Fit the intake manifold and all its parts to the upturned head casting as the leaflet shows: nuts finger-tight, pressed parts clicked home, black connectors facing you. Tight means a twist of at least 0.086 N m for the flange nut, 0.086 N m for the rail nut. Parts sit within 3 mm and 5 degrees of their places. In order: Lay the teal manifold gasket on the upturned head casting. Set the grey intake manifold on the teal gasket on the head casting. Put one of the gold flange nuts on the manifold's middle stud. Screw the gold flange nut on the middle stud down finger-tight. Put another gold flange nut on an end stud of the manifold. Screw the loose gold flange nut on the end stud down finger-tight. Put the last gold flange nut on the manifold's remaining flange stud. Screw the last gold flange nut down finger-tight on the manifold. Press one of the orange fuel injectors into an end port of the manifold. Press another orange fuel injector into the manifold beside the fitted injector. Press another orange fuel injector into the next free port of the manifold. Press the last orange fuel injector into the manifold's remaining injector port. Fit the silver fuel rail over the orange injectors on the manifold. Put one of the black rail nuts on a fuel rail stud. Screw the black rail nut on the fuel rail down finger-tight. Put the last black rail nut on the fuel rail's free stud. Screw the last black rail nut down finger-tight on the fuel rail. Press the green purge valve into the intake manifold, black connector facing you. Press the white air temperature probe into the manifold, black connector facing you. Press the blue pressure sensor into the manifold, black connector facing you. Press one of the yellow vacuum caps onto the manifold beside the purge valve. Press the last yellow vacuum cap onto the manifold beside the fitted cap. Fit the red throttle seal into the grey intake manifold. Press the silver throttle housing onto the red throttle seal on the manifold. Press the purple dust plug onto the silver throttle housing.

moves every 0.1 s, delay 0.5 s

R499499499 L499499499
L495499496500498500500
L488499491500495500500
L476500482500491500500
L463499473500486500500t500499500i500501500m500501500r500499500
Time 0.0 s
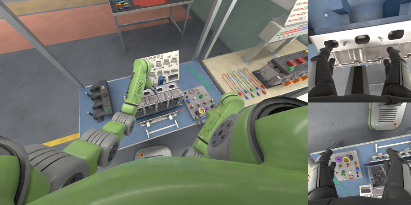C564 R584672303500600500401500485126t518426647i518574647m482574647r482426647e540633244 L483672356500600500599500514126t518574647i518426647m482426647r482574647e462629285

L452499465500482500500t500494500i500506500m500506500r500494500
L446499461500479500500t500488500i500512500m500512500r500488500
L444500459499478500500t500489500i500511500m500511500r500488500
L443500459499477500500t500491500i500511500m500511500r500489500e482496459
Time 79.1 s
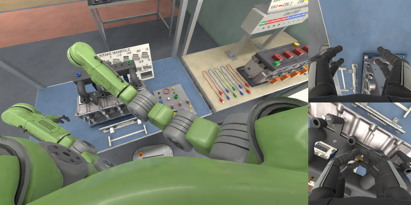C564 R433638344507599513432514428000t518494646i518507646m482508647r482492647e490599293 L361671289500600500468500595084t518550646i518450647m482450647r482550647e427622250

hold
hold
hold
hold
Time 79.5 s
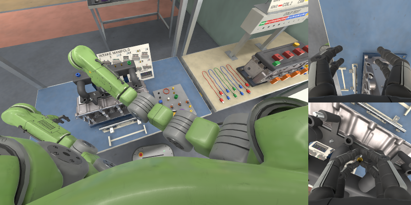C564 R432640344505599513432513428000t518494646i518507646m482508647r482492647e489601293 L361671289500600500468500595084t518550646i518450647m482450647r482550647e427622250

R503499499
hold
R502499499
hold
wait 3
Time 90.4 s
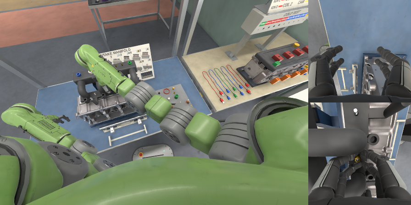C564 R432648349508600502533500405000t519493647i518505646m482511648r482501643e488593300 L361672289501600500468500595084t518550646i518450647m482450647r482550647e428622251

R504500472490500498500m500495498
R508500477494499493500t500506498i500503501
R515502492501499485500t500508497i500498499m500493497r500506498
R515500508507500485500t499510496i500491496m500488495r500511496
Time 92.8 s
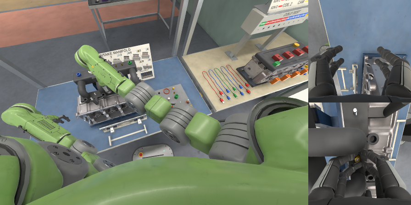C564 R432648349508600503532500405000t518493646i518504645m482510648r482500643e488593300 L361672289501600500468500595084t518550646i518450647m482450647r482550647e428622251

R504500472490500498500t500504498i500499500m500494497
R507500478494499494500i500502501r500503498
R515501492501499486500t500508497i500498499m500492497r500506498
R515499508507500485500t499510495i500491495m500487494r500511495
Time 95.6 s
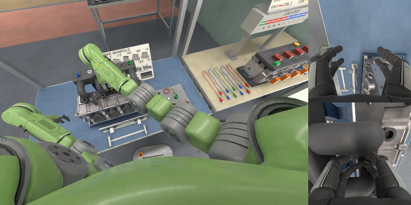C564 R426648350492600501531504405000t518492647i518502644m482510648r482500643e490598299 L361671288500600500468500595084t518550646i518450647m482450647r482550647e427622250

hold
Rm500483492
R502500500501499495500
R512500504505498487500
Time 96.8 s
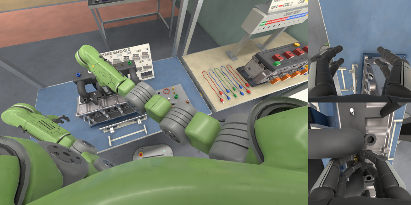C564 R433648347509600499532497405000t519491648i518502644m482509648r482500644e488593299 L361672289501600500468500595084t518550646i518450647m482450647r482550647e427622251

R501498476492500501500
R504499472491499498500t499505497i500501500
R509499477493499493500i500506502
R518501488500500485500t500513495i500504501m500490495r500509496
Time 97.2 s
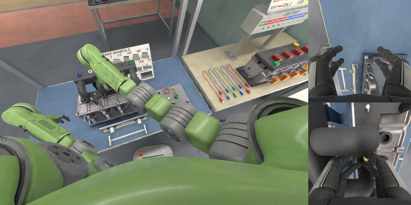C564 R428648353498600506532506405000t519491648i518503645m482510648r482498645e489596301 L361671289501600500468500595084t518550646i518450647m482450647r482550647e427622251

R517503503506500485500t500512496i500499500
R509499517509500493500t500510496i500494498m500490495r500512495
R502500522509499500500t500511496i500492497m500489495r500513494
R500500526509500502500t500511495i500490496m500485493r500511495
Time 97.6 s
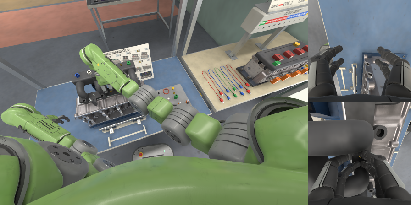C564 R427648345493600495532497405000t519485648i518495641m482507647r482495646e490597298 L361671288501600500468500595084t518550646i518450647m482450647r482550647e427621249

R498502519506500504500m500482492
R496501506501500507500t500511495r500508497
R497500492496500507500t500508496i500494498m500486494r500505498
R501498484494500503500t500505498i500499500m500492497r500501500
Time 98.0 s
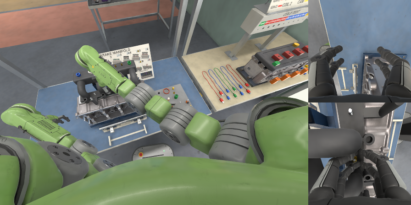C564 R432648347509600500532497405000t519492647i518503644m482508647r482497645e488594300 L361671289501600501467500595084t518550646i518450647m482450647r482550647e427622251

R503499485495500500500t500504498r500501500
Ri500499500r500501500
R501500497499500499500m500493497
Ri500499500r500502499
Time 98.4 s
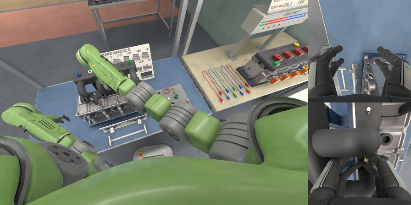C564 R430649353502600507532506405000t519492647i518502644m482509648r482499644e489594300 L361672289501600500468500595084t518550646i518450647m482450647r482550647e428622251

hold
Rt500504498m500494497
hold
R501498498500500502500t500503498i500501500m500496498r500502499
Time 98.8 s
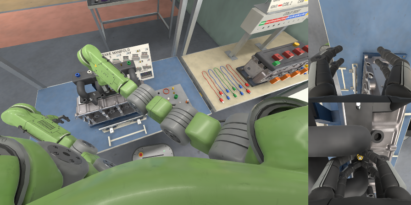C564 R429648348500600500532500405000t519491647i518503645m482509648r482496645e489596299 L361671289500600500468500595084t518550646i518450647m482450647r482550647e427622251

R501498498498500506500t500500499i500504501m500500499r500498500
R501499499497500508500t500496500i500509502m500504500r500493501
R500498499497500509500t500495500i500509502m500506500r500492501
R499498498497500509500i500506501m500504500r500494500
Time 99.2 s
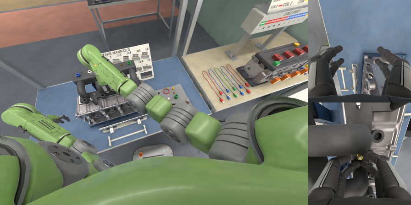C564 R429649348501600500532500405000t519491647i518504645m482508647r482495646e489595299 L361671289500600500468500595084t518550646i518450647m482450647r482550647e427622250

R500498498497500508500t500499500i500502500r500498500
R500498496497500506500t500501500
R499498493496500503500i500499500
R499498491494499502500m500499500r500501500
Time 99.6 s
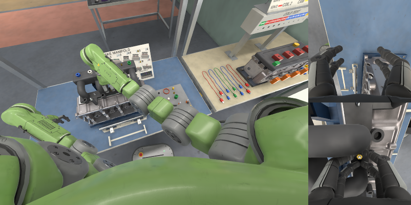C564 R429648348493600497532500405004t519489647i518509646m482510647r482491646e492599300 L361671289501600500468500595084t518550646i518450647m482450647r482550647e427622251

R499498490493499501500t500502500
R498499489493499501500t499504499i500499500
R498500486493499501500t499507498i500499500m500499500r500505499
R497500485494499500500t499509498r500507499
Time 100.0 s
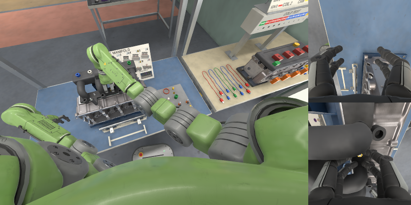C564 R428648347483598494532499405010t519487647i518513646m482513647r482487646e494602300 L361671289500600500468500595084t518550646i518450647m482450647r482550647e427622250

R497501486t498511497r500509498
Rt499513495i500493497m500493497r500514494
Rt499518492i500484493m500484493r500522490
Rt499522490i500480490m500480490r500528487
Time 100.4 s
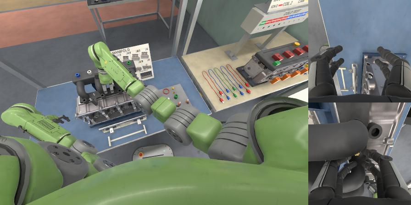C564 R427647345482597486532492406013t519483648i518512646m482512646r482484648e494600301 L361671288500600500468500595084t518550646i518450647m482450647r482550647e426622250

R497501486t499523490i500484491m500483491r500530486
R499501485497498499500t499524489i500486492m500488493r500530484
R499501484497498498500t499523490i500487493m500491495r500528485
R499501485498498497500i500492496r500526487
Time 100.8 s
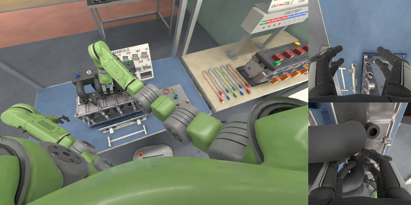C564 R427647343482597483532489406014t519481649i518510646m482510646r482482649e493599301 L360671288500600500468500595084t518550646i518450647m482450647r482550647e426622249

R501501488499499495500t498520491i500495497m500491495r500523488
R503502491500499494500t498520492i500498499m500493497r500520490
R504502495502499494500t498519493i500500499m500494498r500518491
R504502498505499493500t499518493i500501500m500495498r500517492
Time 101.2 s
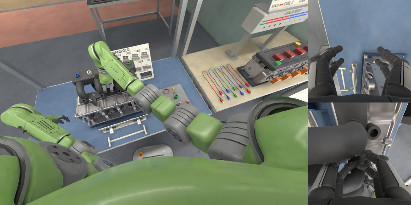C564 R428647343483597482532489406000t520485647i518496639m482497640r482487647e493599300 L360671287500600500468500595084t518550646i518450647m482450647r482550647e426621248

R503501504509500493500t499503500i500515507m500512506r500499501
R500501511512500494500
R498501511510500496500t500499500m500510504
Rt500499500m500504501r500499500
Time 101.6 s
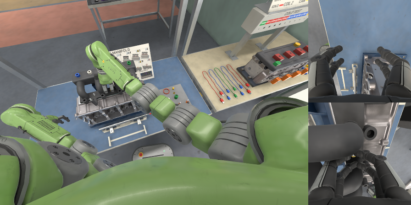C564 R429647343489598484532488406000t519483648i518494639m482499641r482490646e493598300 L361671288501600500468500595084t518550646i518450647m482450647r482550647e427622249

hold
R502499499501500500500
hold
hold
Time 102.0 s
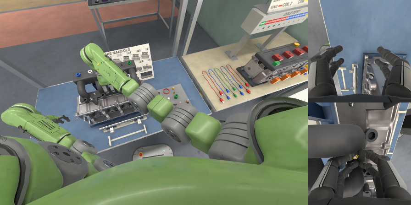C564 R430648347499600495532496405001t518490647i518507645m482507645r482490647e490596301 L361671289500600500468500595084t518550646i518450647m482450647r482550647e427622251

hold
R501499499499500504500
R501498499497500507500
R501498498497500509500
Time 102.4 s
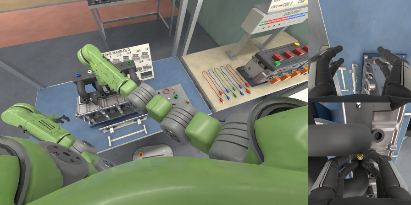C564 R429649348500600500532500405006t518489647i518511647m482511647r482489647e489596299 L361671289501600500468500595084t518550646i518450647m482450647r482550647e427622250

R500497498497500509500
R500498498497500508500
R500498498497500507500
R499499495496500505500
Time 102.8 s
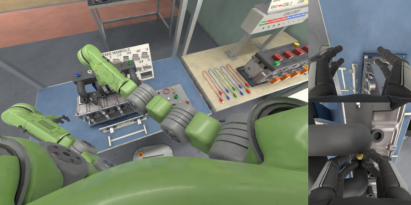C564 R429648348498600500532500405006t518489647i518511647m482511647r482489647e490597299 L361671289501600500468500595084t518550646i518450647m482450647r482550647e427622251

R498498492495500502500
R498498491494500501500
R498499489494499501500t500503499
R498499486493499501500r500502499
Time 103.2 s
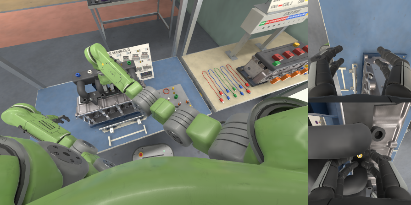C564 R428648347486599495532500405006t518489647i518511647m482511647r482489647e493601300 L361671289500600500468500595084t518550646i518450647m482450647r482550647e427622250

R497500483492499500500t499506498r500504499
R496500484494499500500t499509497
Rt499511496i500494498m500494498r500512496
Rt499518493i500485493m500486493r500521491
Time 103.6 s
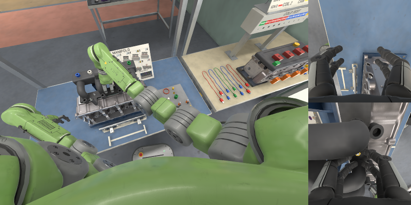C564 R427647346482598489532495405010t519485648i518511647m482511647r482487647e494601300 L361671289500600500468500595084t518550646i518450647m482450647r482550647e427622250

Rt499524490i500477488m500478489r500530486
Rt499526489i500479488m500480489r500533483
R497501484497498500500t499525489i500487492m500488493
R498501483496498499500t499521491i500496498m500494497r500525487
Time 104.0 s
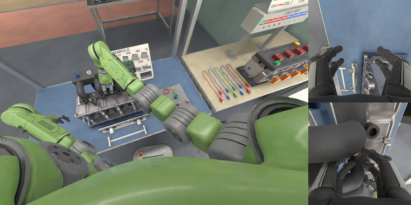C564 R427647343482597482532489406015t519480649i518511647m482511646r482482649e493599300 L360671288500600500468500595084t518550646i518450647m482450647r482550647e426622249

R500501483497498497500t499520492i500498500m500497499r500523489
R501502483498498496500t499519492i500499500m500497499r500522490
R502502488500498495500t498516494i500501501m500499500r500519492
R503501498503498494500t499503500i500515506m500513506r500501500
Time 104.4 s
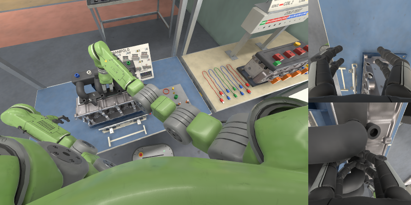C564 R427647343482597483531489406000t519483648i518493638m482496640r482486647e493599300 L360671287500600500468500595084t518550646i518450647m482450647r482550647e426621248

R503501506506499493500t499501500r500499500
R503502510508499493500
R501501513511499494500r500498501
R499500512512500495500
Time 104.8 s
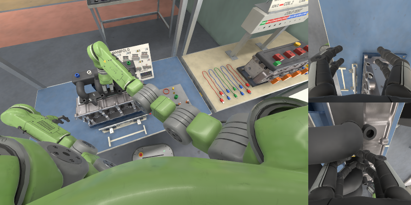C564 R429648341487597481532486406000t520487646i518497641m482498641r482489646e492599300 L360671288500600500467500595084t518550646i518450647m482450647r482550647e426622249

R499499506508500497500
R500499500
R501499499501500500500
hold
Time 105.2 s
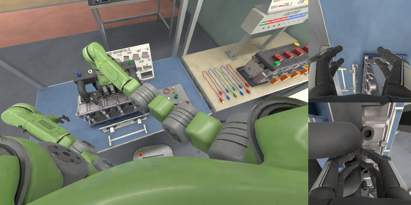C564 R430648344496599489532491406003t519490646i518509646m482510646r482490646e491596301 L361672289501600500468500595084t518550646i518450647m482450647r482550647e427622251

hold
hold
R501498499499500504500
R501498498498500507500
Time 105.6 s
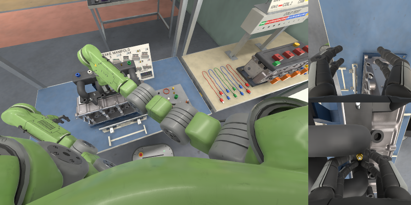C564 R429649348501600500532499405006t518489646i518511646m482511646r482489647e489595300 L361671289500600500468500595084t518550646i518450647m482450647r482550647e427622251

R501499498497500509500
R500498498497500509500
R500497498497500509500
R500498498497500507500
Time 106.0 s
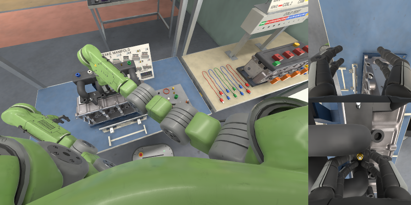C564 R429649348500600500532500405006t518489646i518511646m482511646r482489647e489595299 L361671289501600500468500595084t518550646i518450647m482450647r482550647e427622250

R499498495496500504500
R498498492495500502500
R498498490494499501500
R498499488493499501500
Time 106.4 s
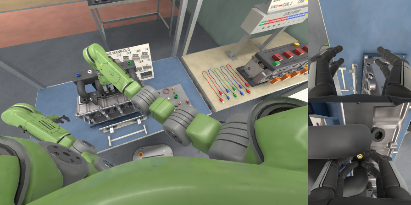C564 R428648348489599496532500405006t518489646i518511646m482511646r482489647e493600300 L361671289500600500468500595084t518550646i518450647m482450647r482550647e427622250

R497500485492499501500t499504499
R496501482492499500500t499507498r500505498
R495501483494499500500t499510497
R495502484t499513496r500510497
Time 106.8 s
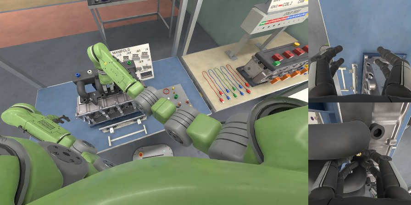C564 R427647346482598491532497405008t519487647i518511646m482511646r482488647e494602300 L361671289500600500468500595084t518550646i518450647m482450647r482550647e427622250

Ri500493497m500493497r500514494
Rt499519492i500484493m500484493r500523490
Rt499525489i500477488m500477488r500531485
R496502484496498500500t499525489i500482490m500482490r500532484
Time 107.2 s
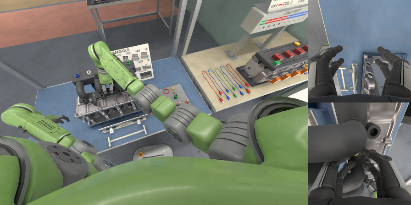C564 R427647343482597483532489406015t519480649i518511646m482511646r482482649e493599301 L360671288500600500468500595084t518550646i518450647m482450647r482550647e426622249

R498501482496498498500t499524489i500490494
R499501482497498497500t499523490i500495498m500492495r500528486
R501502483498498496500i500496498r500527487
R502502488500498496500t498519492i500498499m500495497r500523489
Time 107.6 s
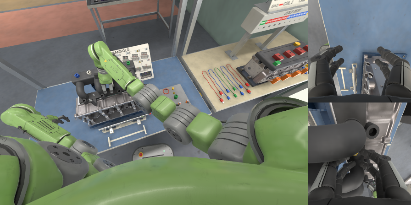C564 R427647343482597482532489406008t519480649i518504644m482504644r482482648e493599300 L360671287500600500467500595084t518550646i518450647m482450647r482550647e426622248

R502502493501498496500i500497498m500492496r500521489
Rt499501501i500514507m500512506r500499501
R501501501500499499500
Rt500501500
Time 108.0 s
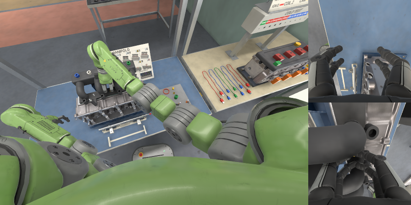C564 R428647342485597481531487406000t520484647i518493638m482496640r482486647e493598300 L360671287500600500468500595084t518550646i518450647m482450647r482550647e426621248

hold
Rr500496501
Ri500501500r500497501
Rr500497501
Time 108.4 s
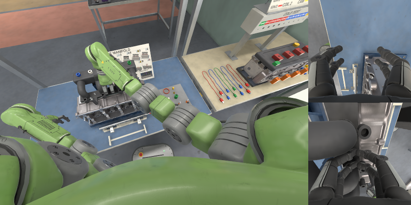C564 R429648343490598483532487406000t519488646i518499641m482501642r482490646e492598302 L361671289501600501468500595084t518550646i518450647m482450647r482550647e426622251

R502499500501500500500
R503499501502500499500
R503499504505500496500
R502500507509500494500r500501500
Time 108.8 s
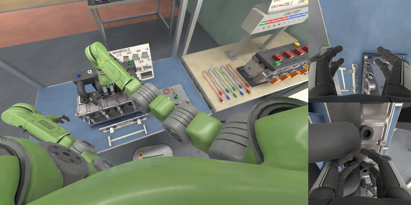C564 R429648342491598482533486406005t519490646i518510647m482510647r482490646e492597301 L361671289500600500468500595084t518550646i518450647m482450647r482550647e427622250

R500500510512500494500
R499501510511500495500r500502499 L501499499
R499500506507500497500
hold
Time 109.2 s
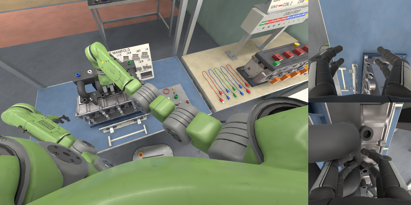C564 R430648343491598484532487406006t519489646i518511647m482510647r482488647e492598301 L361671289500600500468500595084t518550646i518450647m482450647r482550647e427622250

hold
hold
hold
hold
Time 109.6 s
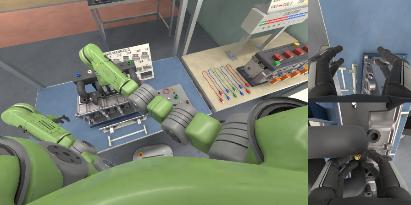C564 R430648347499600498532498405006t519489646i518511647m482510647r482488647e490596300 L361671289501600500468500595084t518550646i518450647m482450647r482550647e427622250

hold
hold
R501499498
hold
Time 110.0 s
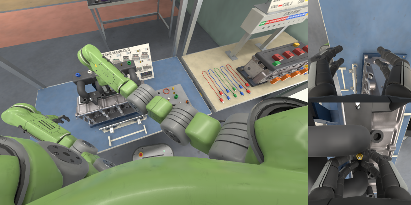C564 R429649348500600500532500405006t519489646i518511647m482510647r482489646e489596299 L361671289500600500468500595084t518550646i518450647m482450647r482550647e427622250

hold
R501499499499500504500
R500498499498500508500
R501498499497500509500
R500497498497500509500
R500498498497500508500
R500498498497500507500
R499498495496500505500
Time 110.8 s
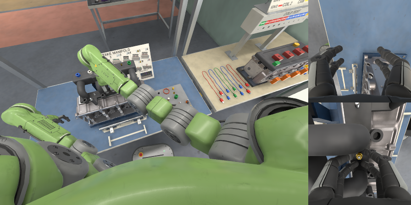C564 R429649347498600499532500405006t519489646i518511647m482510647r482489646e490597299 L361671289501600500468500595084t518550646i518450647m482450647r482550647e427622250

R498498492495499502500
R498498490494499501500
R497499488493499501500t499502499
R496500484492499501500t498504499
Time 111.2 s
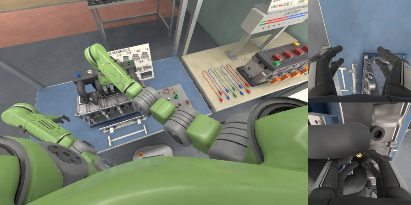C564 R428648347486599495532500405006t519489646i518511647m482510647r482489646e494602299 L361671289500600500468500595084t518550646i518450647m482450647r482550647e427622250

R495500481492499500500t498507498
R495501482494499500500t498510497r500506498
Rt498514496r500509498
Rt498516495r500511497
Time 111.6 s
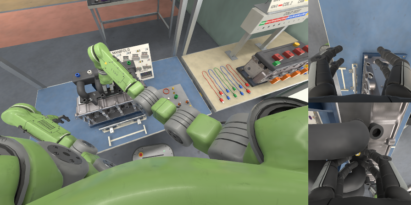C564 R427647345481598488532495406010t520485648i518511647m482510647r482487647e494601300 L361671288500600500468500595084t518550646i518450647m482450647r482550647e426622250

Rt498518494r500513496
Rt498520494r500514496
R495502483496498499500t497522493r500515496
R496502483496498498500t497523492r500516495
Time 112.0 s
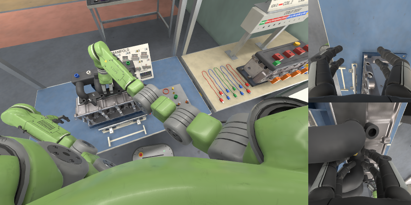C564 R427647343481597482532489406016t519479649i518511647m482510647r482482648e493600300 L360671288500600500468500595084t518550646i518450647m482450647r482550647e425622249

R498503482496498497500t497525491r500518494
R501503483497497496500t498526490r500518494
R503503485499498495500t498528489r500517493
R503503489502499495500t498529488r500512495
